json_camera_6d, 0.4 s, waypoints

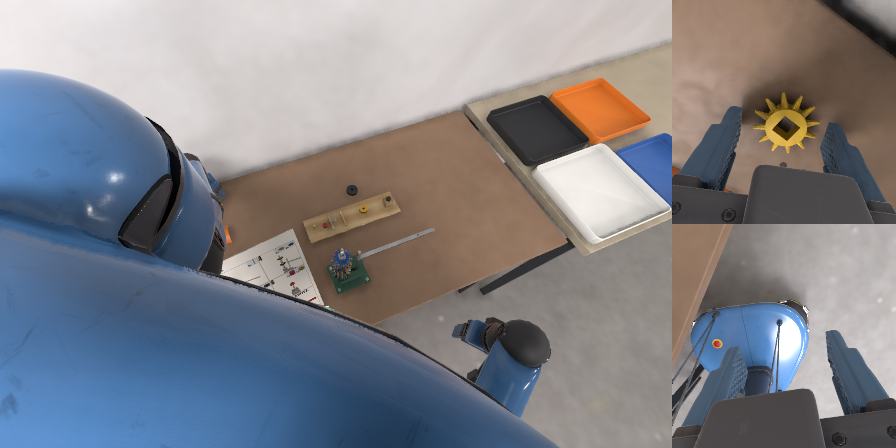R 329 278 706, 6 35 94, 88 42 -21, 70. L -438 -77 1047, -6 40 92, 73 -61 31, 70. Base. Camera 1704, 0 -45 -89
{"right": {"position": [0.329, 0.278, 0.706], "rotation": [0.465, -0.839, 0.282, 0.883, 0.418, -0.213], "gripper": 0.070}, "left": {"position": [-0.438, -0.077, 1.047], "rotation": [-0.678, -0.689, 0.257, 0.733, -0.606, 0.308], "gripper": 0.070}, "base": [0.000, 0.000, 0.000]}

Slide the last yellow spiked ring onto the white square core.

{"right": {"position": [0.329, 0.282, 0.713], "rotation": [0.465, -0.840, 0.280, 0.883, 0.418, -0.213], "gripper": 0.070}, "left": {"position": [-0.438, -0.073, 1.055], "rotation": [-0.673, -0.694, 0.256, 0.738, -0.601, 0.307], "gripper": 0.070}, "base": [0.000, 0.000, -0.001]}
